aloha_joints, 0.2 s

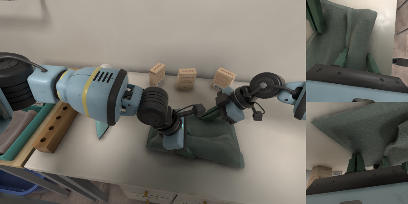R joints 118 43 -107 93 -63 48 -54, 543 -131 838, 0 57 -82, -100 0 -1, 4. L joints 114 21 -102 109 82 -44 -1, 421 -73 842, 0 -57 -82, -100 0 0, 53. Torso joints 382. Base. Head 9 49. Camera 200 12 1282, 65 10 -75, 15 -99 0
[1.984, 0.369, -1.777, 1.902, 1.424, -0.772, -0.022, 0.48, 2.058, 0.745, -1.860, 1.619, -1.096, 0.846, -0.951, 0.03, 0.382, 0.000, 0.000, 0.000, 0.152, 0.849]

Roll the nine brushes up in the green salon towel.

[1.984, 0.368, -1.777, 1.899, 1.425, -0.773, -0.023, 0.47, 2.057, 0.743, -1.861, 1.615, -1.096, 0.851, -0.952, 0.03, 0.382, 0.000, 0.000, 0.000, 0.154, 0.849]
